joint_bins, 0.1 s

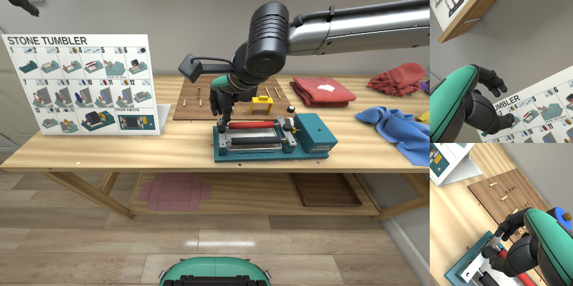R joints 134 37 -107 117 77 -61 66, 514 -16 122, 0 0 -100, 94 35 0, 33, tips 15 23 124, 24 70 126, 7 71 126, -10 40 66, -21 39 59. L joints 145 76 -94 114 64 -73 49, 574 336 353, 48 9 -87, -86 -15 -49, 38, tips 15 -20 125, 24 -73 125, 6 -73 125, -10 -40 66, -21 -39 59. Torso joints 143. Base. Head 0 34. Camera 200 0 375, 65 0 -76, 0 -100 0

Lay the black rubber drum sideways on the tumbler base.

128 128 128 128 128 128 128 88 128 128 128 128 129 128 128 128 128 128 128 128 128 128 128 128 128 128 128 128 128 128 101 128 128 128 128 128 128 128 128 128 128 128 128 128 128 128 128 128 128 128 128 128
